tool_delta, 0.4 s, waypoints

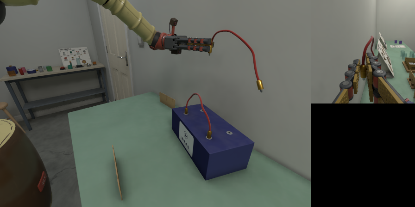R 189 46 583, 68 4 -73, -73 0 -68, 11. Base. Camera 433, -2 43 90, 100 4 0

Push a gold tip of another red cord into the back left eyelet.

R346514478488500500495 B500500500
